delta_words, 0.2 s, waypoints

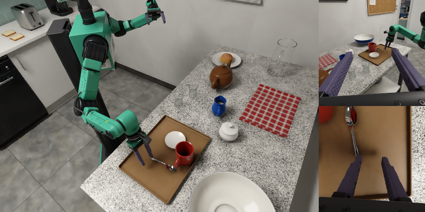R -122 797 435, 22 95 -22, -71 0 -70, 40. L -57 484 1138, 13 7 -99, -99 -5 -14, 80. Camera 845, -6 72 69, 100 8 0

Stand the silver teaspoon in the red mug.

R right 35 down 10 away 10 ccw 11 L right 0 tipaway 0
